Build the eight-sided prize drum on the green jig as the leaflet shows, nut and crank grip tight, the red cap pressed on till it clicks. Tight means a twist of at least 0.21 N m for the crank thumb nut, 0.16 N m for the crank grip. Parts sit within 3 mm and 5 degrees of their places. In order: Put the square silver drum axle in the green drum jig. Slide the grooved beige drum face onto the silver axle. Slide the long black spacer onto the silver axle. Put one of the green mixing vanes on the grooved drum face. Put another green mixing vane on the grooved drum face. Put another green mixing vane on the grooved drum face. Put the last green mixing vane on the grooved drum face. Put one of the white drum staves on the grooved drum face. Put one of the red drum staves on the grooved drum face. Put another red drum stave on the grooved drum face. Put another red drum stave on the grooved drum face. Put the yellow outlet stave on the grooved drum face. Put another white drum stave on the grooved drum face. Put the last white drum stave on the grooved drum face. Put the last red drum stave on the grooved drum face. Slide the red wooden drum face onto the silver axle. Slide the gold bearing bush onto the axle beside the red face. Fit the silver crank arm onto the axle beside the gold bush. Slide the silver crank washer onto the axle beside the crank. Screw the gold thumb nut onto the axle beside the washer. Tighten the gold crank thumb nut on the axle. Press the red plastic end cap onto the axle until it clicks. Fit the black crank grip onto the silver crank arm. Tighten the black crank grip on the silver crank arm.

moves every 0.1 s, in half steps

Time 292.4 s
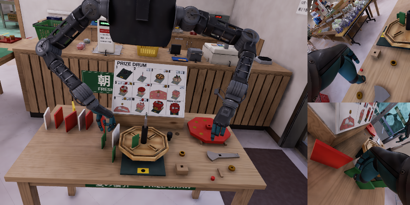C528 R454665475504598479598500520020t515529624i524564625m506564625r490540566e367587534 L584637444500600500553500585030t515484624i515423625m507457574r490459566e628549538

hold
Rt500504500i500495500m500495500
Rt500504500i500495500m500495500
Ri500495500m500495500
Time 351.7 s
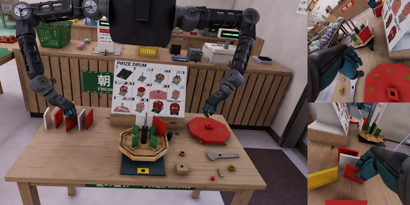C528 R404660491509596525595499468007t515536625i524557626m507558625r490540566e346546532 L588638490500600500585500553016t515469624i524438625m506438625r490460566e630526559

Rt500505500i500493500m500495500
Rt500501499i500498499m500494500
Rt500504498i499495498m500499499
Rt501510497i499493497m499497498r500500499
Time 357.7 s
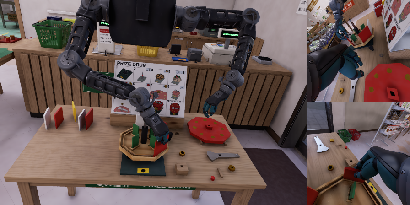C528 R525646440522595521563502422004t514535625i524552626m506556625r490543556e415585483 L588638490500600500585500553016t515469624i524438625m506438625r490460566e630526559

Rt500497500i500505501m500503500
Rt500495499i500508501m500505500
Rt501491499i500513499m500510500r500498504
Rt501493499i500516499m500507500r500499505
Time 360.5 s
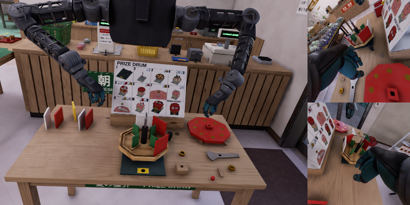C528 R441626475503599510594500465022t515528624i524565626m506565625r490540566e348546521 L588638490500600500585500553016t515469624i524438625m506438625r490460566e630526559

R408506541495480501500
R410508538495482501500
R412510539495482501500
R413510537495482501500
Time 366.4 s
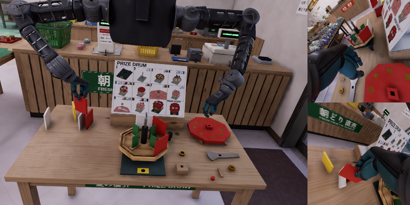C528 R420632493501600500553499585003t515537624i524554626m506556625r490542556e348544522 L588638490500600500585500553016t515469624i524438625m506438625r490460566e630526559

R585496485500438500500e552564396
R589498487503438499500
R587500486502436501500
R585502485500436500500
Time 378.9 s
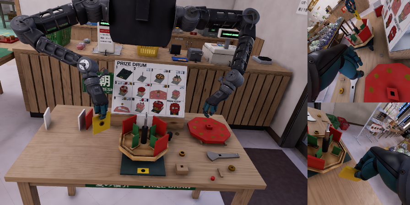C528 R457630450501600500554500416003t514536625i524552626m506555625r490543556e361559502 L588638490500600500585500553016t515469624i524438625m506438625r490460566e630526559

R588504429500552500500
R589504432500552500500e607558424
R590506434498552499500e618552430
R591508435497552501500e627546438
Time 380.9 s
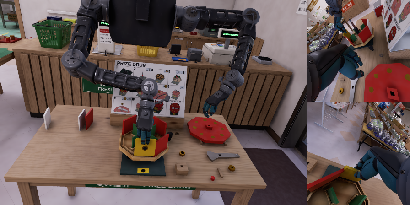C528 R506642431503600500487500401003t514536625i524552626m506555625r490543556e421583481 L588638490500600500585500553016t515469624i524438625m506438625r490460566e630526559

hold
R499502502
R500504500
R500508500
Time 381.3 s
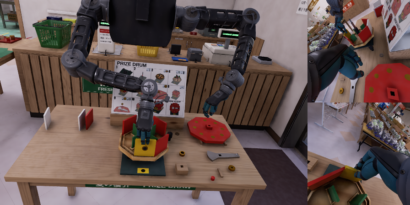C528 R506643431503600500487500401003t514536625i524552626m506555625r490543556e420583480 L588638490500600500585500553016t515469624i524438625m506438625r490460566e630526559

R500510500t507519493i499495497m499494497
R500512500
R500512500
R500510500
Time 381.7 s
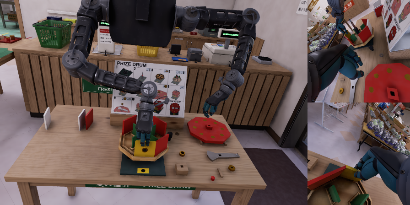C528 R506646431503600500487500401003t514536625i524552626m506555625r490543556e421584481 L588638490500600500585500553016t515469624i524438625m506438625r490460566e630526559

hold
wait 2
Rt503510497i499498499m500497499
Rt500500501i500501500m500499500
Rt500498500i500503501m500502500
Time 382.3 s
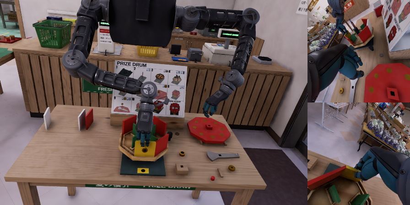C528 R506646431503600500487500401004t514535625i524552626m506556625r490543556e421584481 L588638490500600500585500553016t515469624i524438625m506438625r490460566e630526559

Rt501497500i501508502m500505500
Rt501492499i501514500m500512500r500499502
Rt501492499i499515500m500510500r500499505
Rt500497499i499508498m500504500r500499505
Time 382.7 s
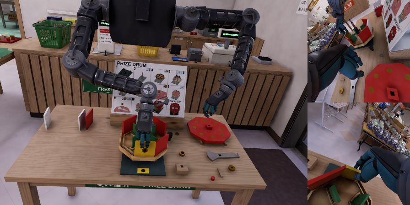C528 R506646431503600500487500401022t515527625i524563627m506565625r490542558e421584481 L588638490500600500585500553016t515469624i524438625m506438625r490460566e630526559

Rr500499506
Rt500502500r500499505
Rr500499504
R500492500i500499500
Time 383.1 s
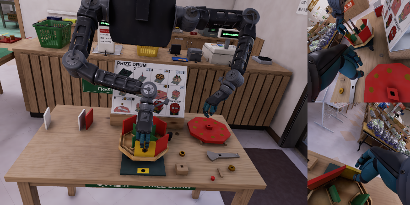C528 R506646431503600500487500401023t515528624i523566626m506565625r490541565e421584481 L588638490500600500585500553016t515469624i524438625m506438625r490460566e630526559

R500480500r500500501
R495460501r500500501
R484442507
R461440519500494500500
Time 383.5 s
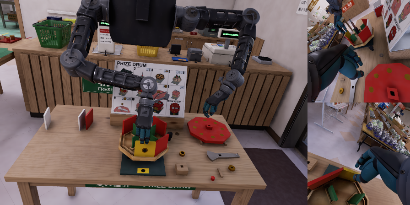C528 R505639432503600500487500401022t515528624i523565626m506565625r490540566e418583480 L588638490500600500585500553016t515469624i524438625m506438625r490460566e630526559

R432452532500484500500e411478501
R410468542502474501500
R399478545502464501500
R399488550502456501500
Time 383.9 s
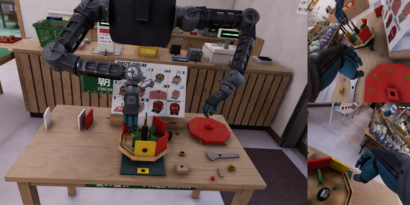C528 R489631439503600500504500400022t515528624i523565626m506565625r490540566e397578483 L588638490500600500585500553016t515469624i524438625m506438625r490460566e630526559

R396494550500454500500e365448553
R396496550500454500500e370438560
R396496550502452501500
R396498550502452501500
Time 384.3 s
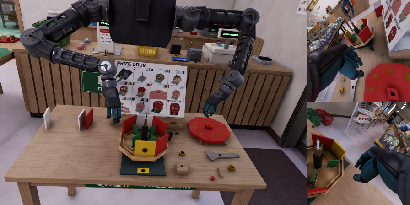C528 R468630449502600500536500407022t515528624i523565626m506565625r490540566e370566494 L588638490500600500585500553016t515469624i524438625m506438625r490460566e630526559

R397498549500452500500
R401500546500456500500
R410500542502460501500
R420502537502464501500
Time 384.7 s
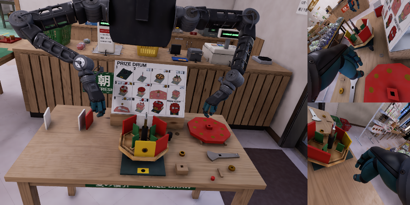C528 R448630459501600500563500422022t515528624i523565626m506565625r490540566e353552512 L588638490500600500585500553016t515469624i524438625m506438625r490460566e630526559

R431502531500468500500
R436502530500470500500
R442502528502474501500
R446502524500476500500
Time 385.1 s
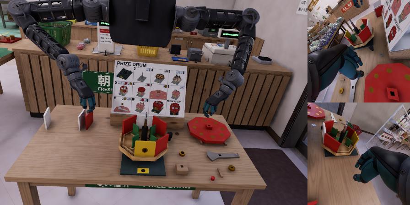C528 R434630465501600500578500437022t515528624i523565626m506565625r490540566e347542524 L588638490500600500585500553016t515469624i524438625m506438625r490460566e630526559

R451502524500476500500
R452502523500478500500
R456504520502480501500
R456504520500480500500
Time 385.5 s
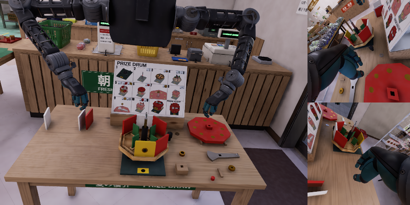C528 R425630469501600500586500450022t515528624i523565626m506565625r490540566e345537532 L588638490500600500585500553016t515469624i524438625m506438625r490460566e630526559

R455504522500478500500
R452502523500476500500
R449504523500476500500
R447504527500474500500
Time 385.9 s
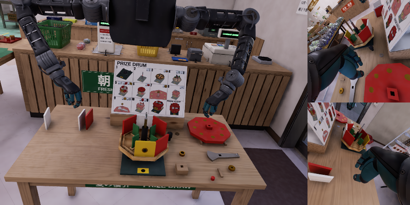C528 R415631473501600500593499464022t515528624i523565626m506565625r490540566e344533537 L588638490500600500585500553016t515469624i524438625m506438625r490460566e630526559

R442506531500472500500
R435506531500470500500
R427508534500468500500
R419512538500462500500
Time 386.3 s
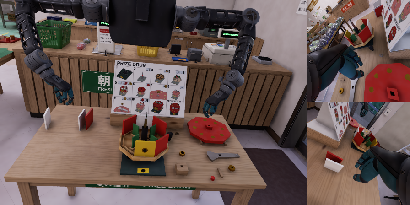C528 R402632480501600500599499483022t515528624i523565626m506565625r490540566e344529543 L588638490500600500585500553016t515469624i524438625m506438625r490460566e630526559

R409516544500458500500e498498522
R403522547500458500500
R401530546499464502500
R412546543501476503500
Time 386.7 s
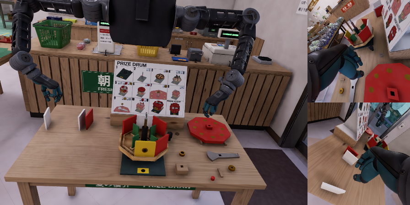C528 R383637489501600499599499511022t515528624i523565626m506565625r490540566e344529547 L588638490500600500585500553016t515469624i524438625m506438625r490460566e630525559

R429560535502488501500
R455562522
R478550510
R491532504
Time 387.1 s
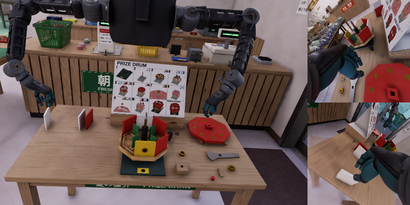C528 R372648494501600500599499516022t515528624i523565626m506565625r490540566e344532542 L588638490500600500585500553016t515469624i524438625m506438625r490460566e630525559

R497514501499500502500
R500504500
hold
hold
hold
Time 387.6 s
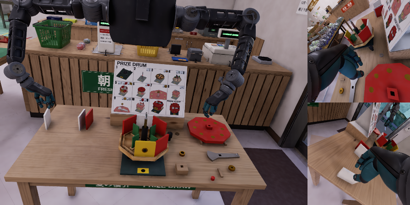C528 R372650494500600500599500516022t515528624i523565626m506565625r490540566e344532541 L588638490500600500585500553016t515469624i524438625m506438625r490460566e630525559

R500510500
R500522500
R500534500
R500538500
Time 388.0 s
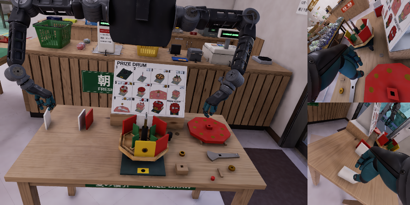C528 R372654494500600500599500516022t515528624i523565626m506565625r490540566e344534539 L588638490500600500585500553016t515469624i524438625m506438625r490460566e630525559

R499534502
R500526500
R500514500
R500506500
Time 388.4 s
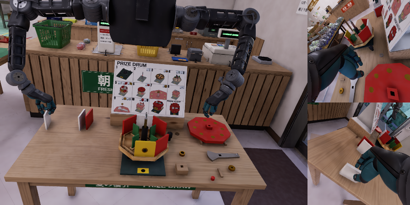C528 R372659494500600500599500516022t515528624i523565626m506565625r490540566e345537535 L588638490500600500585500553016t515469624i524438625m506438625r490460566e630525559

hold
Rt500505500i500494500m501496500
hold
Rt500505500i500494500m500496500
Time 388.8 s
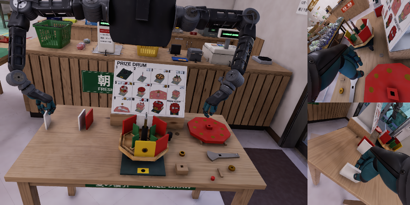C528 R372659494500600500599500516015t515531625i523561626m507562625r490540566e345537535 L588638490500600500585500553016t515469624i524438625m506438625r490460566e630525559

Rt500505500i500494500m500495501
Rt500505500i500494500
Rt500505500i500493500m500495500
Rt500500499i500498499m500494499
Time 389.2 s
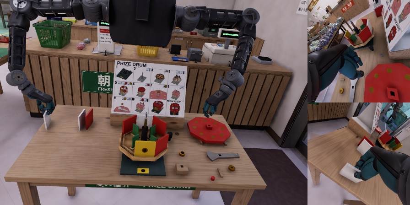C528 R372659494500600500599500516006t515535625i524556627m506557626r490540566e345537535 L588638490500600500585500553016t515469624i524438625m506438625r490460566e630525559

Rt500500499m500494499
Rt500506498i499494498m500499499
Rt501514497i499493499m499499499r500500498
Rt502519494i498490497m499496497r500500497
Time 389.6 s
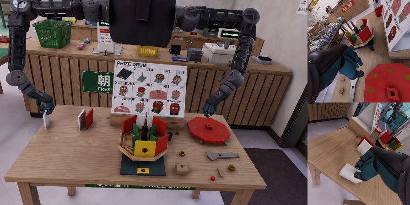C528 R372659494500600499599500516004t515535625i524554627m506555626r490540566e345537535 L588638490500600500585500553016t515469624i524438625m506438625r490460566e630525559

Ri498490496m499494496
Ri498489496m500493496r500500497
Rr500500497
Rt503516495
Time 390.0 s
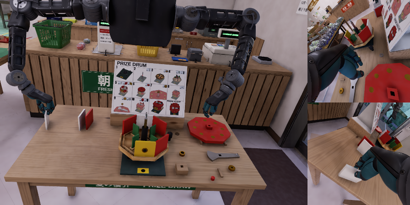C528 R372659494500600499599500516003t514537624i525553626m507556625r490541562e345537535 L588638490500600500585500553016t515469624i524438625m506438625r490460566e630525559

Rr500500497
hold
hold
R503486499r500501498
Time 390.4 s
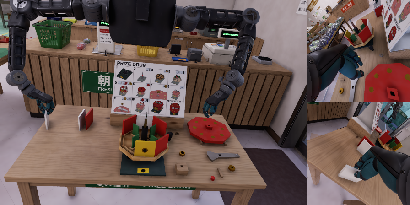C528 R372659494500600500599500516003t514536625i525552626m507556625r490541559e345537535 L588638490500600500585500553016t515469624i524438625m506438625r490460566e630525559

R511470497
R537454492
R565446487t504517494r500501499
R590442485500502500500
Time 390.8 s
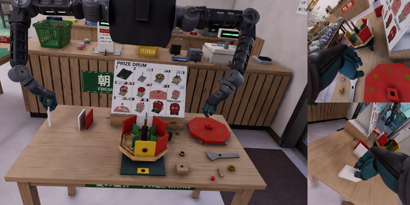C528 R379651493500600499599500516003t514536625i525552626m507556625r490542557e344533539 L588638490500600500585500553016t515469624i524438625m506438625r490460566e630525559

R599442486501504498500
R604446489501506498500r500501499
R607450491
R609454492499506497500
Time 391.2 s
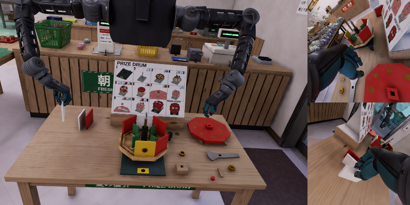C528 R399640491500600500599500513003t515536625i526553626m507556625r490543556e344531541 L588638490500600500585500553016t515469624i524438625m506438625r490460566e630525559

R609456492499506497500
R609458492501506498500
R613460492501506498500
R613462492501506498500
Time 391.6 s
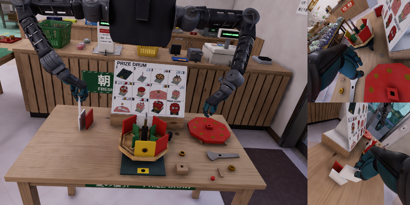C528 R422632489501600500600499509003t515536625i526553626m507556625r490543556e344534536 L588638490500600500585500553016t515469624i524438625m506438625r490460566e630525559

R612464494501506498500
R612466491500506500500
R614468491498506499500t505517494i496490496e523538418
R614470491499506497500e530536409
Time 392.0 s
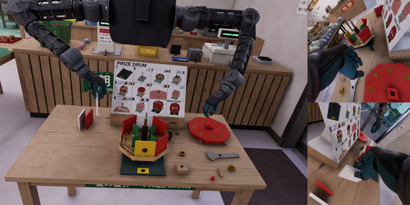C528 R445625488501600500600499506003t515536625i525553626m507556625r490543556e347542522 L588638490500600500585500553016t515469624i524438625m506438625r490460566e630526559

R614472491501506498500e540538401
R614474491501508498500
R615476489
R614478488501506498500
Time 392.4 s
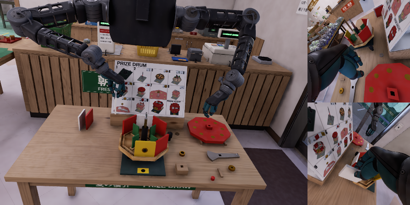C528 R465620486502600500600498502003t515536625i525553626m507556625r490543556e358550502 L588638490500600500585500553016t515469624i524438625m506438625r490460566e630526559

R615480486501506498500
R616484485499508497500
R617486483498506499500e600536420
R616490480498506499500e605530427
